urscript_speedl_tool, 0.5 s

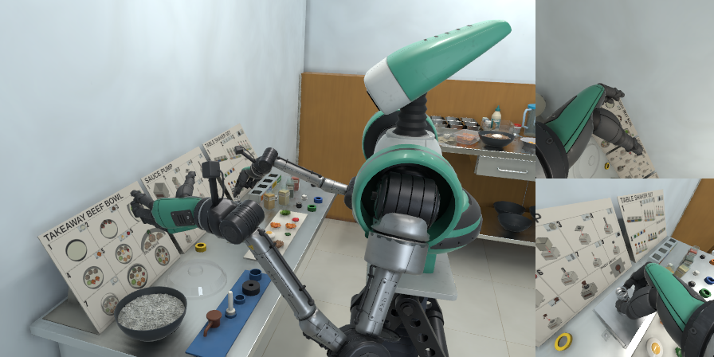R -112 622 1505, -50 86 -4, -8 0 100, 9, tips 15 29 124, 15 63 126, 7 44 65, -10 42 58, -22 41 53. L -204 326 813, -34 -10 94, 91 -28 30, 96, tips 15 12 123, 21 -106 124, 4 -106 125, -13 -107 122, -28 -104 102. Base. Camera 797, 0 35 94, 100 -1 0

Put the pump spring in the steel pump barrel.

speedl(in_tool([-0.012, 0.000, 0.012, 0.01, 0.22, 0.00]), a=5) # right
rq_move(255) # right
set_thumb([0.000, 0.000, 0.000]) # right
set_index([0.000, 0.000, 0.000]) # right
set_middle([0.000, 0.000, 0.000]) # right
set_ring([0.000, 0.000, 0.000]) # right
set_little([0.000, 0.000, 0.000]) # right
speedl(in_tool([0.000, 0.000, 0.000, 0.00, 0.00, 0.00]), a=5) # left
rq_move(0) # left
set_thumb([0.000, 0.000, 0.000]) # left
set_index([0.000, 0.000, 0.000]) # left
set_middle([0.000, 0.000, 0.000]) # left
set_ring([0.000, 0.000, 0.000]) # left
set_little([0.000, 0.000, 0.000]) # left
set_base([0.000, 0.000, 0.000])
